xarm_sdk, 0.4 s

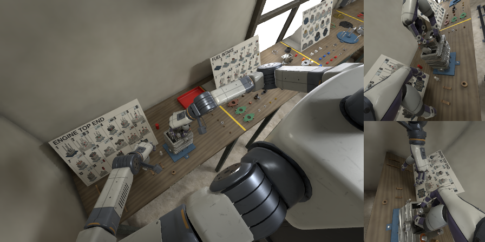R 424 128 224, 0 0 -100, 55 84 0, 16, tips 25 25 124, 21 67 125, 7 44 65, -10 40 58, -21 40 52. L 417 297 169, 0 0 -100, -67 74 0, 81, tips 15 2 124, 24 -95 125, 6 -95 125, -10 -40 66, -22 -39 59. Base. Camera 88 344 950, 44 -31 -84, -58 -82 0
right.set_servo_cartesian([424.2, 128.4, 223.9, 179.9, 0.0, 146.8])
right.set_gripper_position(140)
right.move_thumb(25.3, 24.8, 124.4)
right.move_index(21.1, 67.3, 125.3)
right.move_middle(6.7, 43.9, 65.2)
right.move_ring(-10.2, 40.0, 57.6)
right.move_little(-21.3, 40.3, 52.2)
left.set_servo_cartesian([417.2, 296.7, 169.4, 179.8, 0.2, -137.9])
left.set_gripper_position(721)
left.move_thumb(15.0, 1.6, 124.4)
left.move_index(23.5, -94.8, 125.4)
left.move_middle(6.1, -94.9, 125.4)
left.move_ring(-10.3, -40.3, 65.9)
left.move_little(-21.6, -39.2, 59.3)
base.move(0.0, 0.0, 0.0)

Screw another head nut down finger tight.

right.set_servo_cartesian([425.4, 127.1, 223.9, 179.9, 0.0, 146.8])
right.set_gripper_position(141)
right.move_thumb(25.1, 24.6, 124.4)
right.move_index(21.1, 67.6, 124.9)
right.move_middle(6.7, 43.9, 64.8)
right.move_ring(-10.4, 40.1, 57.3)
right.move_little(-20.9, 40.4, 52.2)
left.set_gripper_position(722)
left.move_thumb(15.1, 1.9, 124.7)
left.move_middle(6.1, -94.7, 125.3)
left.move_ring(-10.4, -40.3, 65.4)
left.move_little(-20.7, -38.6, 59.5)
base.move(0.0, -0.1, 0.0)
